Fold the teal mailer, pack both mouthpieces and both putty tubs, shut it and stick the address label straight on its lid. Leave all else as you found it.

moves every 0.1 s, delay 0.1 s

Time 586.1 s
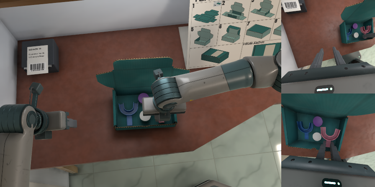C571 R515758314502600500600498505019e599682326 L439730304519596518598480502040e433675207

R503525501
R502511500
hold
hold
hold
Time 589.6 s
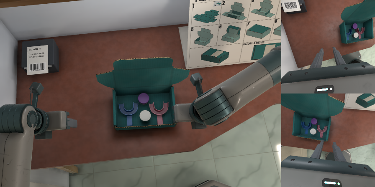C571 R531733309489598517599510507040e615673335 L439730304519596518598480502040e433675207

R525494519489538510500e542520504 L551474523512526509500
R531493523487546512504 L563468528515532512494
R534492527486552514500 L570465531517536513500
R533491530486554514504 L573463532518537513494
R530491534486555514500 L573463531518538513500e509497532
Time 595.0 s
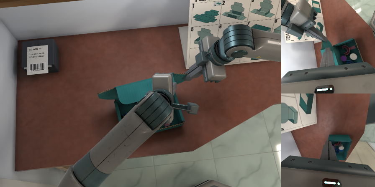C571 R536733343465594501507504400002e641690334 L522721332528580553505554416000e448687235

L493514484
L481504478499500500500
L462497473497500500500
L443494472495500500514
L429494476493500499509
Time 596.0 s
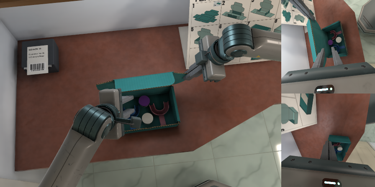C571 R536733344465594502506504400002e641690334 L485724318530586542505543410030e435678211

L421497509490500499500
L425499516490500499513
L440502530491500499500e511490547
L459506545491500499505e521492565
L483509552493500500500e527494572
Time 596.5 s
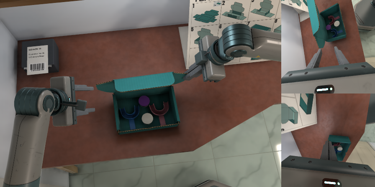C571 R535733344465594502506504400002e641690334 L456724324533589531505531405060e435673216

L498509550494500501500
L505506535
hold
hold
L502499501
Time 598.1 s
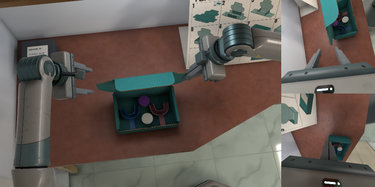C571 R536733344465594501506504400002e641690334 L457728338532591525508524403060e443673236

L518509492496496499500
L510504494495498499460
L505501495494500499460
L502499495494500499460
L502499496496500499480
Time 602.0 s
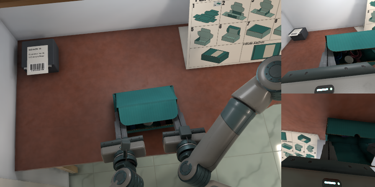C571 R526744322489550586401497489002e589681321 L478745316487549586599498516002e445705185

R502501500500500500500
hold
L502500499499500499518
hold
hold
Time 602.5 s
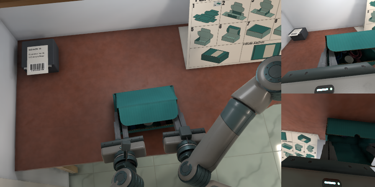C571 R526745322489549586401497489002e588681321 L478745316487548587599498516019e446705184

hold
L502495493
L503488481
L505481469
L506477461
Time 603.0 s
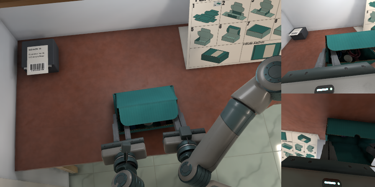C571 R526745322489549586401497489002e588681320 L479743313487549586599497516020e445704183

L497478463
L479485472
L468486485495494495500
L469480497487482486500
L478470504479470476508e490489551
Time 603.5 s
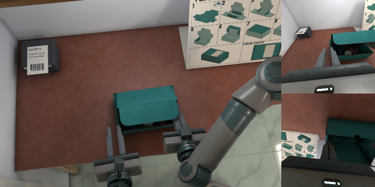C571 R526745322489549586401497489002e588681320 L473737301486551585598495519020e440694172

L488464506473462470500e495496577
L497463507469458466509e501497596
L512466509466455463500e512500612
L528471514464452461509e524499622
L546477520463451459500e528485620
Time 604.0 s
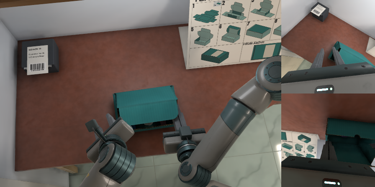C571 R526745322489549586401497489002e588681320 L469724305480585549566474571045e439692198

L560484524463451460509e527468608
L571492526465453462500e523459588
L573500525469459467505e520460568
L565508520478469476500e516471546
L551516514486479484500e514488529
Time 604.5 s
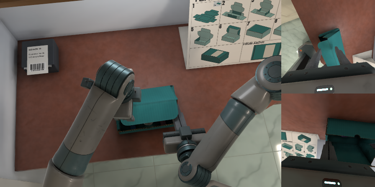C571 R526745322489549586401497489002e588681320 L492721315514599501500499600060e448682238

L532525508e510503513
R501498496499500500518e497495500 L517528503
R502492484e482476497 L507522501
R503484471e465457490
R504477461e454445483
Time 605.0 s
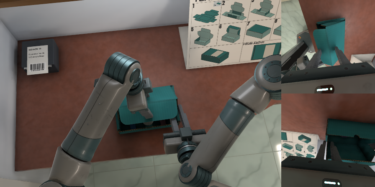C571 R526744320489550586401497489020e587679320 L502730318525597495487508599060e451681245

R511476462e457445481 L501501499500500500500
R527482474e474456489
R538489494497501500500e497462505
R536495520489499501500e531459531
R526497542479497503505 L502500500
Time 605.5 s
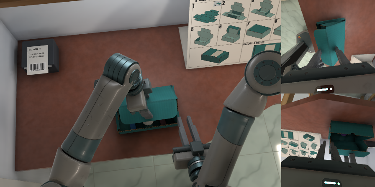C571 R533737310488550586401497488020e574660315 L502730318525597495487508599060e452681245

R517496557471495505500
R510496563466493506500e613452560
R499497564462492507500e617459549
R487498564459490508516e605470534
R477500558460490509500e581485521
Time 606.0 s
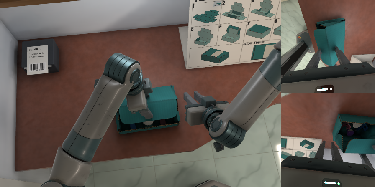C571 R538738332481579558402487485039e605643336 L502730318525597495487508599060e451681245

R470500551463491510500e555498512
R465504542467492510519e526513505
R453514528471494509500e495530500 Le501502501
R441526512476495508512 L500501499501500500500
R433538497481496506500 L501503498504500500500
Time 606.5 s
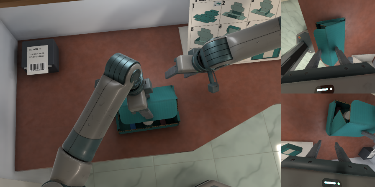C571 R526741349469594513405471486071e626642342 L503730318525597495487508599060e451682245

R436546487486497505508 L501507497508500501500
R450544484491498503500 L501510495511500501500
R468535486 L501511496512500501500
R484522491 L501508497509500501500
hold
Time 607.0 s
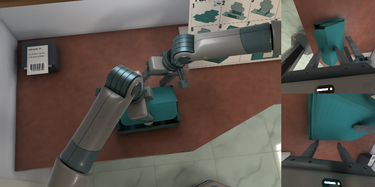C571 R505757346465594495407465488080e608661336 L502733317524597506487497599060e449684239

hold
hold
hold
hold
R501499498
L501501500501500500500
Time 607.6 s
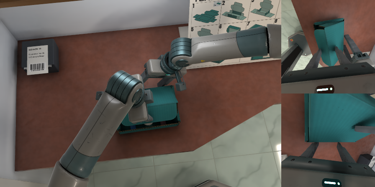C571 R504759345465593496407464488080e606664335 L502734317523597509487494599060e448685237

L501505501505500501500
L501510502509500501500
L501515502512500502500
L501517502513500502500
L501519501514500502500
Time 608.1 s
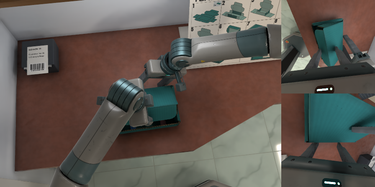C571 R504759345464593496407464488080e606664335 L502737317522596517487486598060e447687234

L501519500516500502500
L502518498517500502500
L502516495516500502500
L503511488504500500500
L504507482489500498526
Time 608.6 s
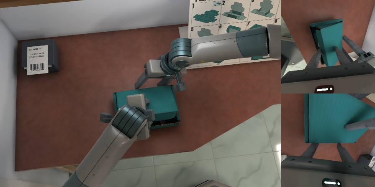C571 R504759345464593496407464488080e606664335 L502744317519591537488465593060e445693222

L504505482481500497500
L504507485480500498500
L503509491486500499500
R502496500 L503514492
R505479502 L502516494e503503503
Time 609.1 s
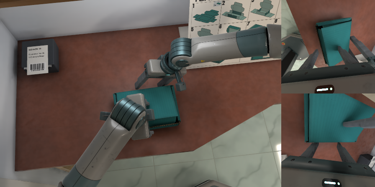C571 R504759345465593496407464488080e606664335 L503747312521596520487483598086e446693225

R509463505 L502517495
R509463505 L502515497
L502512498
R504491501 L502508499
hold
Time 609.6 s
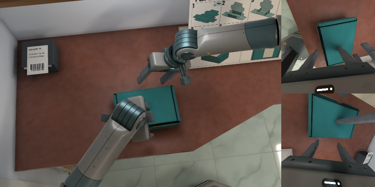C571 R506749347464593496407464488080e610657337 L503752311521596518487484598086e447694225

hold
hold
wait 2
R512486499 L501495498
R523473496 L500484499
R540463489 L492465501
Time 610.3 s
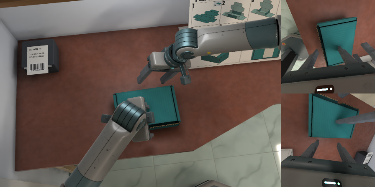C571 R506748347465593496407464488080e610657337 L503752311521596519487483598086e447694225

R552462478500500500460e551464514 L483448505499500499464
R559468470e555467511 L474444507
R557475466499499500500e552474508 L471452507
R541485474e536484504 L477468506
R524492484e520493502 Le498488504
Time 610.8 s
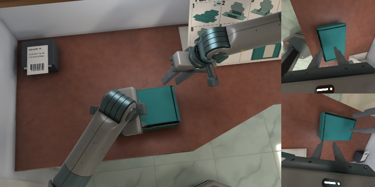C571 R525735340464593497408464488040e629644342 L496736312522596518487485598050e443686226

hold
R503499498
hold
hold
hold
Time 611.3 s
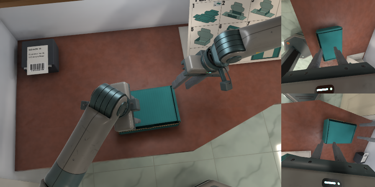C571 R530734336464593495408464487040e635641343 L493732314523596517487486598050e442683226

hold
R514492493501500495500 L482503507506499503500
R526485487501500490476 L462507515512498505503
R532480484502500487500 L438512523520497507500
R530481485502499487463 L424513527525497508493
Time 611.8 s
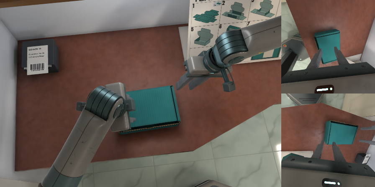C571 R534731334470595496406469487021e635639343 L486733316519595524486479597053e441683224

R521487489 L415514531528497509500
L411514533529496510493
R506498498500500498500 L411514534529496510500e495509463
L411513534529496510497
L411512533530496510500
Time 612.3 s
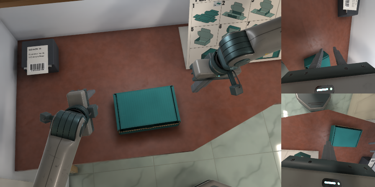C571 R541727331479598498403479486000e635632342 L453739329508582557487444582041e437686207

R501499499 L411511531530495510500
L417510528528495510500
L424509526526496509500
L433508523523496508494
L442506519520496507500
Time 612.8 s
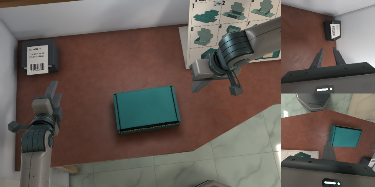C571 R541727331479598498403479486000e635632342 L421744340497556583492417556035e439692201

L453504515516496506500
L468502509
hold
hold
L500499499501499501500
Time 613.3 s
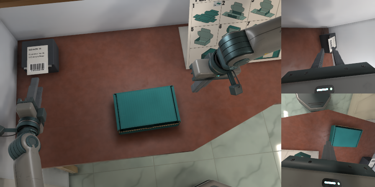C571 R541728331479598498403479486000e635632342 L405746345491541591496409541035e444699207

L501498499
hold
hold
L501498505
L501499512
L500499525
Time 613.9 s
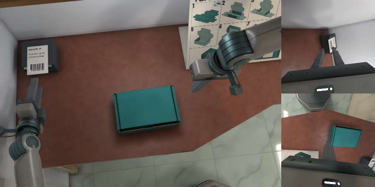C571 R541728331479598498403479486000e635632342 L405746345490541591496409541035e444700207

L499501536500499500503
L498502537
L499501530500499500494
L500500517
L501499507500500500468
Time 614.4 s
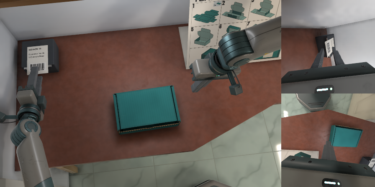C571 R541728331479598497403479486000e635632342 L404747357490541591496409540032e450702222

hold
hold
hold
hold
hold
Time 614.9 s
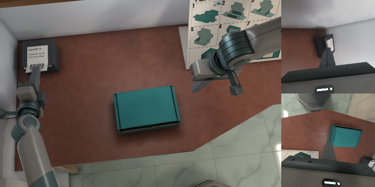C571 R541727331479598498403479486000e635632342 L403747359490540591496408540000e451702225

L502500499
L502496499
L502490499
L502481499
L502471498
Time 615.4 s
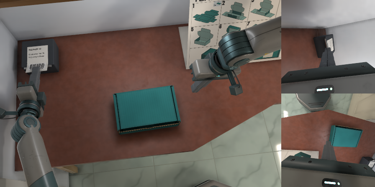C571 R541728331479598497403479486000e635632342 L404746359490540591496408540000e451701224

L502464498
L502460498
L502458499e485476494
L505460497
L520470491
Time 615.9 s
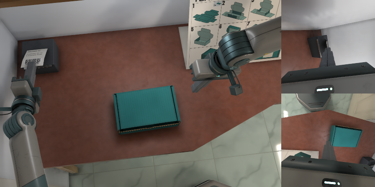C571 R541727331479598498403479486000e635632342 L404734359490541591496409540000e445694220

L538483483
L555493477
L563498474
L569499472
L572499470501499500500
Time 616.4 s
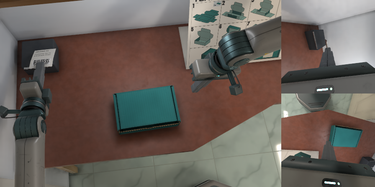C571 R541727331479598497403479486000e635632342 L417727354490541591496409541000e440691209

L574499469
L575499468501498500500
L575499468
L576500467
L576500467
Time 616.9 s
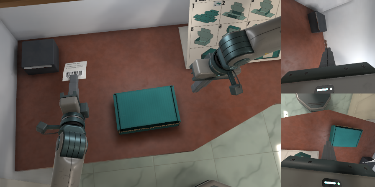C571 R541727331479598497403479486000e635632342 L445727342488541591495409540000e447707196

L576500468e529535487
L576500468500499500500e531535490
L577501468e534535493
L577501468e538536495
L577501468e541537497
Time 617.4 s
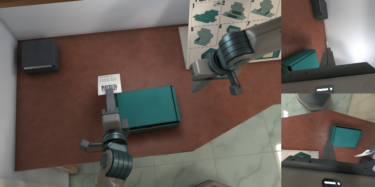C571 R541728331479598497403479486000e634632342 L475728330487540591495408540000e459721190

L570501471e541534498
L559500475500499500500e537528500
L541500482e527519501
Le515511501
hold
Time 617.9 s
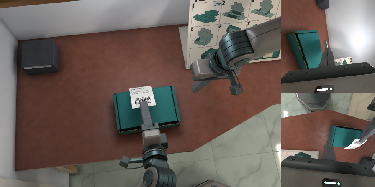C571 R541727331479598497403479486000e634632342 L500728319486540591495408540000e474734188

L503499499
hold
hold
R485504501 L500511499
R468510503 L499522498
